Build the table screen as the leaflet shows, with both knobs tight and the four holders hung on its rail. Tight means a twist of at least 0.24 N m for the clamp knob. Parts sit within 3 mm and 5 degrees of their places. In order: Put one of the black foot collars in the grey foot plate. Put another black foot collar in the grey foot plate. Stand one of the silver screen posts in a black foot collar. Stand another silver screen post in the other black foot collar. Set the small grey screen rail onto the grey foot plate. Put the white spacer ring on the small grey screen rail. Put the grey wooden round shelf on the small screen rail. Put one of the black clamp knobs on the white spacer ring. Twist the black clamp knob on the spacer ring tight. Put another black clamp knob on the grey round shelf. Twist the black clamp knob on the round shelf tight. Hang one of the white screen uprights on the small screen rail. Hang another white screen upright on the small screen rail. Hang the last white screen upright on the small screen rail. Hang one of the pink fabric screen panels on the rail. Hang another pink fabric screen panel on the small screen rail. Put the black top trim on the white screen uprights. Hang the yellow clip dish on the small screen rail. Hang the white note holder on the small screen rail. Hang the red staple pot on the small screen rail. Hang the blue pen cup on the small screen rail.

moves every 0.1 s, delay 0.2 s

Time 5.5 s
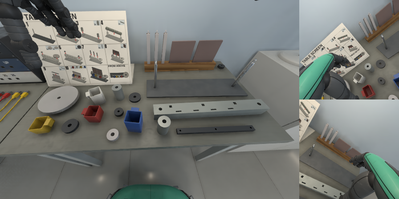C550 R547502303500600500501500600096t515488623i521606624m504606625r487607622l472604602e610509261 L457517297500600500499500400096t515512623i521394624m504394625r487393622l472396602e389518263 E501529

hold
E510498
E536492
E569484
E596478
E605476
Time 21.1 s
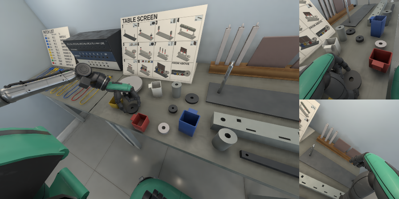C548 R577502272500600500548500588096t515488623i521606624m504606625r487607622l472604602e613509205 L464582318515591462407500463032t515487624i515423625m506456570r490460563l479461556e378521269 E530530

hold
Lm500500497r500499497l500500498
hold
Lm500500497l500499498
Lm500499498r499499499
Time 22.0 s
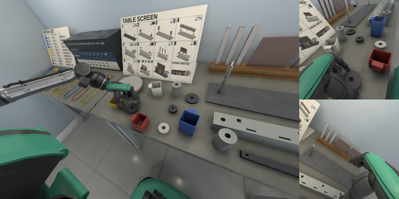C548 R577502272500600500548500588096t515488623i521606624m504606625r487607622l472604602e613509205 L464581317515591462407500463032t515487624i515423626m506455563r490459557l479459551e378521269 E530530

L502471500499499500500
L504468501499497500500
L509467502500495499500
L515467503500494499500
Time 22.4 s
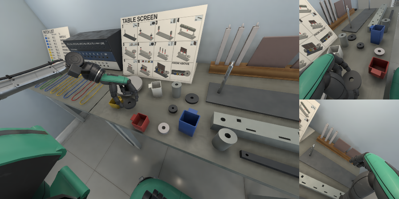C548 R577502272500600500548500588096t515488623i521606624m504606625r487607622l472604602e613509205 L465572317515591462407500463032t515487624i515423626m506455563r490458556l478458551e377521268 E530530

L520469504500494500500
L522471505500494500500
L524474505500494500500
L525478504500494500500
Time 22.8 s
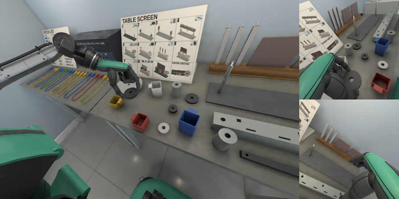C548 R578502272500600500548500588096t515488623i521606624m504606625r487607622l472604602e613509205 L471558319519591464411500455032t515487624i515423626m506455563r490458556l478458551e378521270 E530530

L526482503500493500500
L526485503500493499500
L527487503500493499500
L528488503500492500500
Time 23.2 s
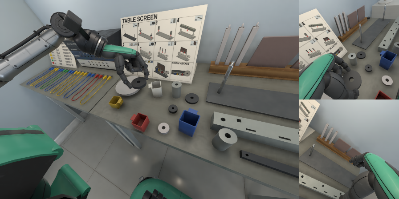C548 R577502272500600500548500588096t515488623i521606624m504606625r487607622l472604602e613509205 L482549321522591465415500447032t515487624i515424626m506455563r490458556l478458551e382524278 E530530

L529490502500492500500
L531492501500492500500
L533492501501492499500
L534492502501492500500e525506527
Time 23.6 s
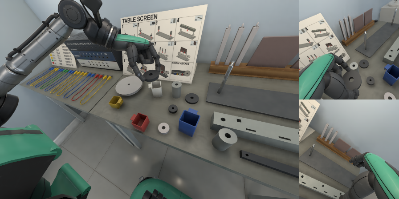C548 R577502272500600500548500588096t515488623i521606624m504606625r487607622l472604602e613509205 L494545322525591467422500438032t515487624i515424626m506455563r490458556l478458551e388527288 E530530

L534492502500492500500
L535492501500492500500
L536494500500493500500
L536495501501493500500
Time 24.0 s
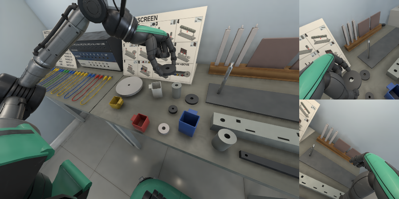C548 R578503272500600501548500588096t515488623i521606624m504606625r487607622l472604602e613509205 L506542323529591470428500431032t515487624i515424626m506455563r490458556l478458551e398531300 E530530

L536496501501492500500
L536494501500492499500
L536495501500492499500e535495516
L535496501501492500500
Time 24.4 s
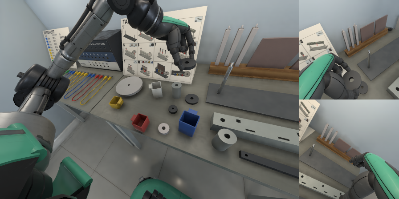C548 R578503272500600500548500588096t515488623i521606624m504606625r487607622l472604602e613509205 L523540324532591474437500422032t515487624i515424626m506455563r490458556l478458551e413533310 E530530

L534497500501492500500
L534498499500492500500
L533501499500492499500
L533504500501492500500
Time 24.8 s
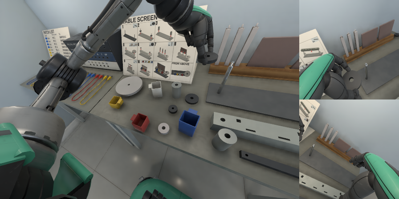C548 R578503272500600500548500588096t515488623i521606624m504606625r487607622l472604602e613509205 L536538324534591477445500417032t515487624i515424626m506455563r490458556l478458551e427530316 E530530

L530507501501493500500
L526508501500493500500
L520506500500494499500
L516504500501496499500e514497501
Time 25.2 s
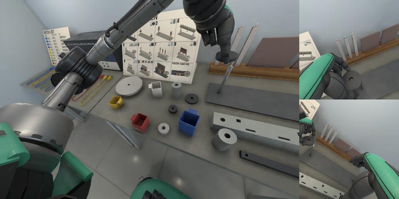C548 R578503272500600500548500588096t515488623i521606624m504606625r487607622l472604602e613509205 L551541324536591482455500411032t515487624i515424626m506455563r490458556l478458551e441530318 E530530

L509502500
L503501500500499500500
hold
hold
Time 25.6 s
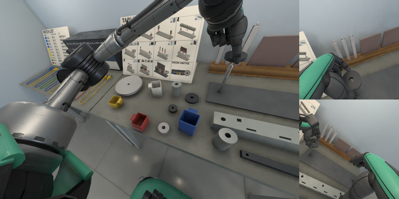C548 R578502272500600500548500588096t515488623i521606624m504606625r487607622l472604602e613509205 L556542324538591484459501409032t515487624i515424626m506455563r490458556l478458551e448528318 E530530

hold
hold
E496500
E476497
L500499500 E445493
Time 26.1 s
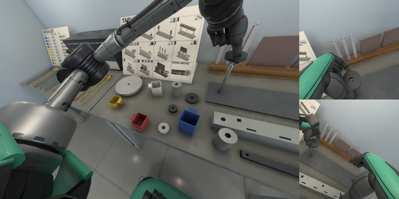C548 R577502272500600500548500588096t515488623i521606624m504606625r487607622l472604602e613509205 L556542324538591484460500408032t515487624i515424626m506455563r490458556l478458551e448528318 E530530

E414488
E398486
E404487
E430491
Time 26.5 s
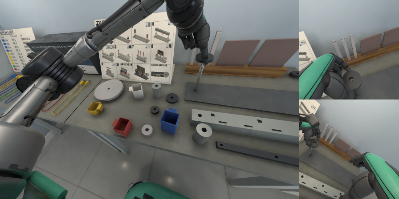C549 R567500281500600500533500595096t515488623i521606624m504606625r487607622l472604602e613506222 L538539330540591490475500403032t515487624i515424626m506455563r490458556l478458551e432526306 E517528

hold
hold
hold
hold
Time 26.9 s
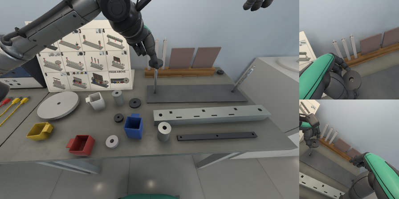C547 R547503302500600500501500600096t515488623i521606624m504606625r487607622l472604602e610509260 L503542338541591503508500400032t515487624i515424626m506455563r490458556l478458551e411529281 E501526

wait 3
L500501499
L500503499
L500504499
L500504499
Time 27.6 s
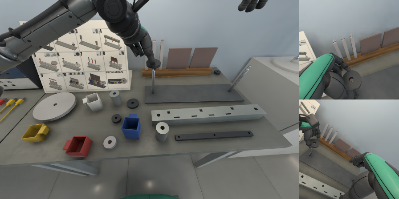C548 R546504302500600500501500600096t515488623i521606624m504606625r487607622l472604602e609510261 L503544338541591503508500400032t515487624i515424626m506455563r490458556l478458551e410530282 E500526

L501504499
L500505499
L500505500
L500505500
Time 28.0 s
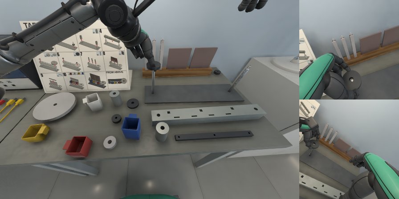C548 R546504302500600500501500600096t515488623i521606624m504606625r487607622l472604602e609510261 L503545338541591504508500400032t515487624i515424626m506455563r490458556l478458551e410531282 E500526

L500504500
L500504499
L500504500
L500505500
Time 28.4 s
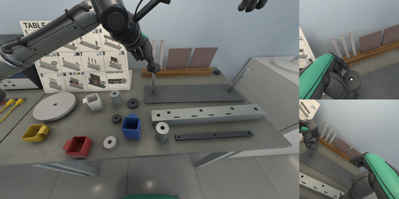C548 R546504302500600500501500600096t515488623i521606624m504606625r487607622l472604602e609510261 L503547338541591503508500400032t515487624i515424626m506455563r490458556l478458551e410532282 E500526

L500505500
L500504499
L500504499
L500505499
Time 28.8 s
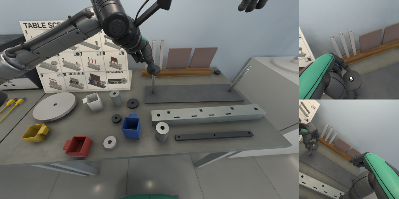C548 R546504302500600500501500600096t515488623i521606624m504606625r487607622l472604602e609510261 L503550338541591503508500400032t515487624i515424626m506455563r490458556l478458551e409533281 E500526

L500506499
L500504500
L500504499
L500504499
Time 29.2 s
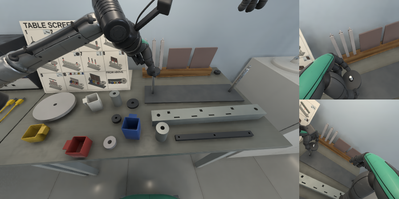C548 R546504302500600500501500600096t515488623i521606624m504606625r487607622l472604602e609510261 L503551338541591503508500400032t515486624i515423626m506455563r490458556l478458551e409534281 E500526

L500504499
L500505499
L500505499
L500504499
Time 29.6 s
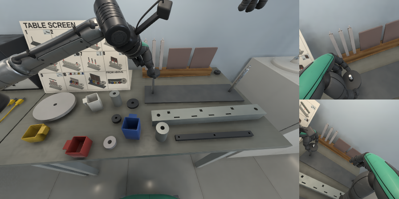C548 R546504302500600500501500600096t515488623i521606624m504606625r487607622l472604602e609510261 L503553338541591504508500400032t515486624i515423626m506455563r490458556l478458551e409535281 E500526

L500503499
hold
hold
hold
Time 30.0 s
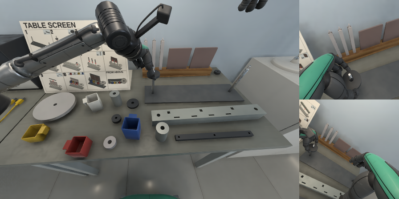C548 R546504302500600500501500600096t515488623i521606624m504606625r487607622l472604602e609510261 L503555338541591503508500400032t515486624i515423626m506455563r490458556l478458551e409536281 E500526

L500500500
L500502500
L500504500
L499504500
L499505500
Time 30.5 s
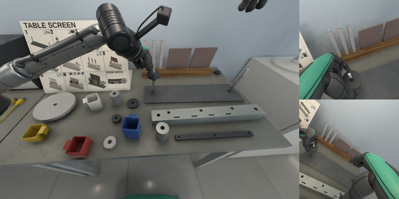C548 R546504302500600500501500600096t515488623i521606624m504606625r487607622l472604602e609510261 L503556338541591503508500400032t515486624i515423626m506455563r490458556l478458551e409536281 E500526

L500505500
L500506500
L500505500
L500505499
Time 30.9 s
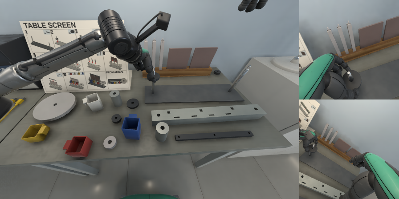C548 R546504302500600500501500600096t515488623i521606624m504606625r487607622l472604602e609510261 L503558339541591503508500400032t515486624i515423626m506455563r490458556l478458551e408537280 E500526

L500505499
L500506500
L500506500
L499505500
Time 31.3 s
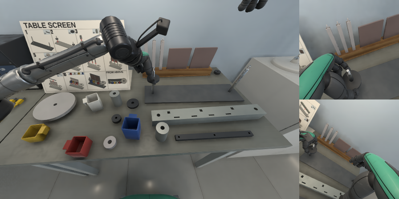C548 R546504302500600500501500600096t515488623i521606624m504606625r487607622l472604602e609510261 L503561338541591503508500400032t515486624i515423626m506455563r490458556l478458551e408538280 E500526

L499505499
L500505499
L500506499
L500506500
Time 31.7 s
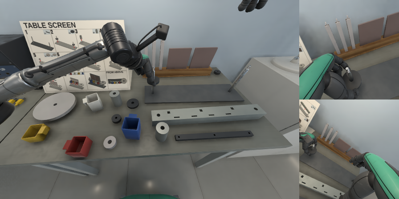C548 R546504302500600500501500600096t515488623i521606624m504606625r487607622l472604602e609510261 L503563338541591503508500400032t515486624i515423626m506455563r490458556l478458551e408540280 E500526

L500506500
L500505499
L500505499
L500506499
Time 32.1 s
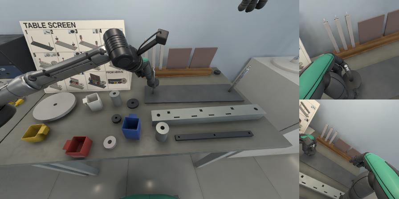C548 R546504302500600500501500600096t515488623i521606624m504606625r487607622l472604602e609510261 L503566338541591503508500400032t515486624i515423626m506455563r490458556l478458551e408541280 E500526

L500506499
L500505499
L500505499
L500506499
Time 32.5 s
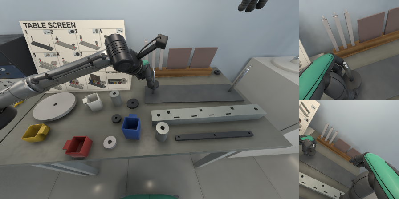C548 R546504302500600500501500600096t515488623i521606624m504606625r487607622l472604602e609510261 L503568338541591503508500400031t515486624i515423626m506455563r490458556l478458551e407542279 E500526

L500506499
L500505500
L500505499
L500506499
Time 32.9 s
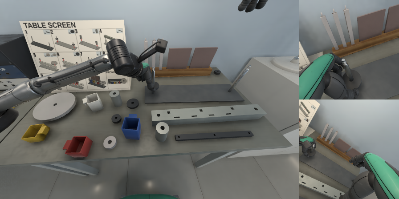C548 R546504302500600500501500600096t515488623i521606624m504606625r487607622l472604602e609510261 L503570338541591503508500400031t515486624i515423626m506455563r490458556l478458551e407543279 E500526

L499506499
L500506499
L500505499
L500505499
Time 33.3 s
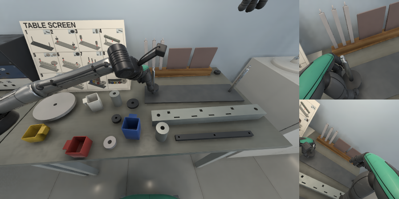C548 R546504302500600500501500600096t515488623i521606624m504606625r487607622l472604602e609510261 L503573338541591503508500400031t515485624i515423626m506455563r490458556l478458551e407544279 E500526

L500499499r500499500
hold
Lt500494499i501514498
Lt501494499
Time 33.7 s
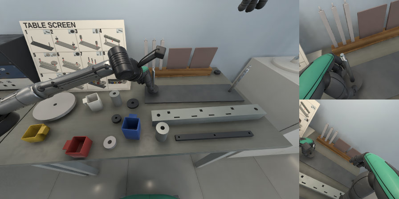C548 R546504302500600500501500600096t515488623i521606624m504606625r487607622l472604602e609510260 L502574339541591503508500400023t515478624i515425626m506455563r490457556l478458551e407545278 E500526

Lt500495499
Lt500495500i500507499
L500499500t500498500i500502500l500500501
Lt499507501i499491501m500500503r500500503l501501503
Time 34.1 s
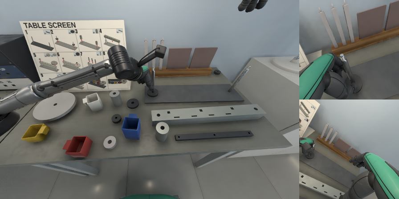C548 R546504302500600500501500600096t515488623i521606624m504606625r487607622l472604602e609510261 L503574338541591503508500400010t516472623i516438624m506455563r490457556l478458551e407545278 E500526

Lt499519502i499479502m500503506r500503505l501502507
Lt500521501i499476501m500501510r500502508l500502505
Lt500515500m500501508
Lm500499505r500500504l500500502
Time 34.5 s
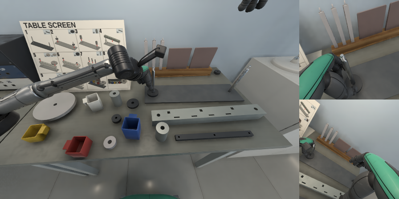C548 R546504302500600500501500600096t515488623i521606624m504606625r487607622l472604602e609510261 L503574338541591503508500400026t515483625i515425626m506457568r490459560l479460555e407545278 E500526

hold
hold
Lr500500501l500500501
hold
L500499500
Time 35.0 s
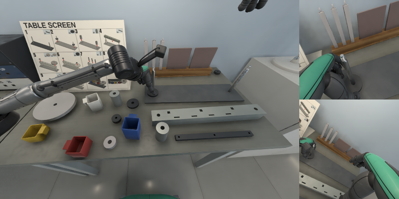C548 R546504302500600500501500600096t515488623i521606624m504606625r487607622l472604602e609510261 L503574338541591503508500400043t515493624i515413625m506457574r490459565l478460558e407545278 E500526

L499498500l501500501
L499497500
hold
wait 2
L496495500
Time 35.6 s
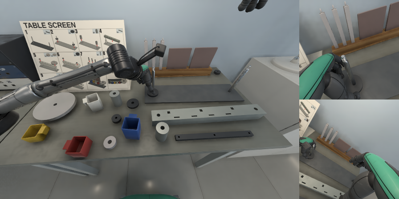C548 R546504302500600500501500600096t515488623i521606624m504606625r487607622l472604602e609510261 L502573338541591503508500400043t515493624i515413625m506457574r490459566l479461560e407545278 E500526

L492489500
L488483501
L485480501
L483477498500501502500
L483473494500502503500
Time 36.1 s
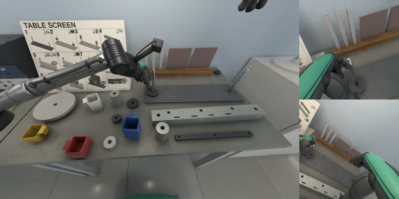C548 R546504302500600500501500600096t515488623i521606624m504606625r487607622l472604602e609510261 L500569339541591504508500400043t515493624i515413625m506457574r490459566l479461560e405543278 E500526

L483471491500503504500
L483470488499503504500e489483494
L483471486499503504500e489483493
L483474484500503504500e488485492
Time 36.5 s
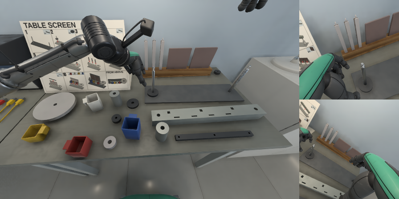C548 R546504302500600500501500600096t515488623i521606624m504606625r487607622l472604602e609510261 L493559337538592503505501400043t515493624i515413625m506457574r490459566l479461560e401539276 E500526

L482479484500504504500
L480484485499504504500
L479486487500504504500
L478490486500504504500
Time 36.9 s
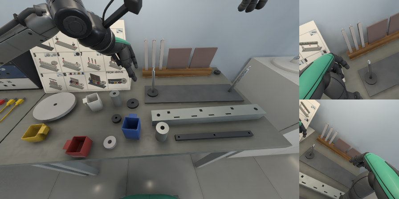C548 R546504302500600500501500600096t515488623i521606624m504606625r487607622l472604602e609510261 L486549332534594502502501400043t515493624i515413625m506457574r490459566l479461560e396533272 E500526

L476491486500504504500
L474492487500504504500
L472492488500504504500
L472493489500504504500
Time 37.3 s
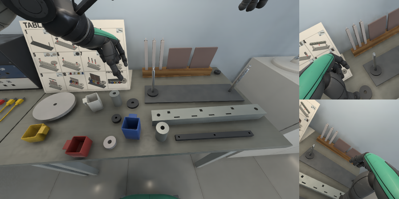C548 R546503302500600500501500600096t515488623i521606624m504606625r487607622l472604602e609510261 L476544325528596500495501400043t515493624i515413625m506457574r490459566l479461560e390531266 E500526

L471494488500504504500
L470494488500504504500
L468495487500504504500
L468496487500503504500
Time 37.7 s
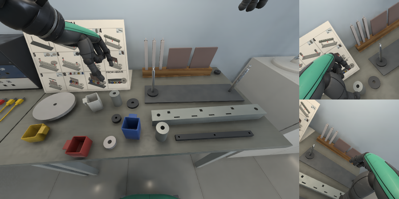C548 R546503302500600500501500600096t515488623i521606624m504606625r487607622l472604602e609510261 L464541320522597499490501401043t515493624i515413625m506457574r490459566l479461560e383530258 E500526

L470497488500503504500e487495472
L474497490500503503500e490495475
L480498492500503503500e493496481
L485499494
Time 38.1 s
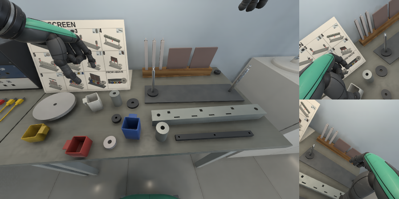C548 R546503302500600500501500600096t515488623i521606624m504606625r487607622l472604602e609510261 L452540316518598499486501401043t515493624i515413625m506457574r490459566l479461560e377529246 E500526

L492500497
hold
L500500500
hold
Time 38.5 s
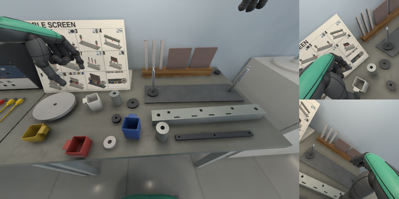C548 R546503302500600500501500600096t515488623i521606624m504606625r487607622l472604602e609510261 L444539313514599498482501402043t515493624i515413625m506457574r490459566l479461560e374528239 E500526

hold
Ri499500500m500493500r500499500
Ri497500500m500467494r500480501l501492504
Ri495500500m501445473r501448487l503463506
Ri495500500m502451457r502438457l507439486
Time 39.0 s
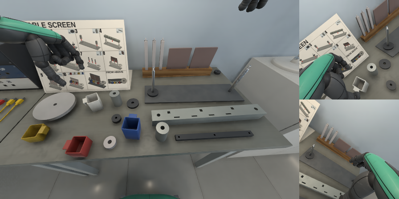C548 R546503302500600500501500600096t515488623i520606624m504601625r487605622l472604602e609510261 L444539313514599498482501402043t515493624i515413625m506457574r490459566l479461560e374528240 E500526

Rm502474462r502460448l506448460
Rr502488462l504475456
Rm501497492r501499488l500497472
Rm500499494r500500498l500500492
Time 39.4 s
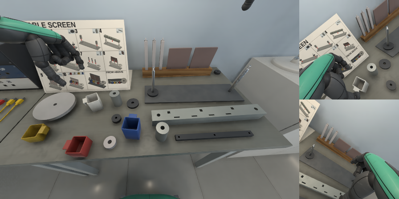C548 R546503302500600500501500600072t515488623i515605624m506545585r489540582l478542588e609510261 L444539313514599498482501402043t515493624i515413625m506457574r490459566l479461560e374528240 E500526

Ri500498501m500500496r500500497l500501496
R496501500t500506502i500488502
R488503502500500501500t500511501i500483501e498493499
R479505503500501502500t500511501i500487500e497488498
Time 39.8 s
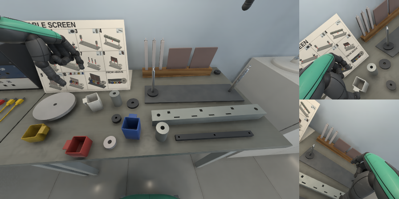C548 R546503302500600500501500600071t515488623i515604624m506543575r490540567l478539561e609510261 L444539313514599498482501402043t515493624i515413625m506457574r490459566l479461560e374528240 E500526

R473507503500502503500t500511500i500497500e495485498
R469511503500502504500t500501500i500497500e493485500
R467513504500501505500t500511501i501485500m500500498r500500498l501500499e492485501
R466514505501501505500t500502500i500499500m499500500r499500500l501500500e490487504
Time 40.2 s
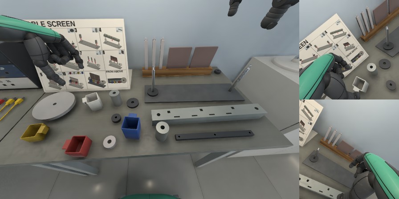C548 R537506303497600500502500600049t515502625i515589625m506543574r490540566l478539560e607505260 L444539313514599498482501402043t515493624i515413625m506457574r490459566l479461560e374528240 E500526

R467517506501502504500t500502499m500500501r500500501e487494510
R467518508500502504500t500498499i500506500m500500501r500500501e485499514
R467518509500502505500t500501500i500502500
R468518508501502505500
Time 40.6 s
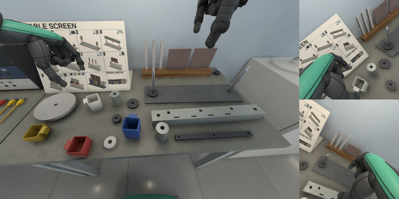C548 R523513306491600501505500600045t515505624i515586626m506543575r490540566l479539560e603502263 L444540313514599498482501402043t515493624i515413625m506457574r490459566l479461560e374528240 E500526

R470518506501501505500 L500498499
R472520506500501505500
R473521508500502505500
R474522509500502504500
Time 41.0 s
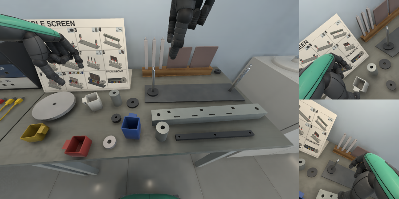C548 R510519309485599501507500600044t515506625i515587626m506543575r490540566l479539560e596501269 L444538312514599498482501402043t515493624i515413625m506457574r490459566l479461560e374528240 E500526

R475522508501502504500e486504511
R475522508501502505500
R475523509501502506500e487512513
R475526512501502506500e487518514
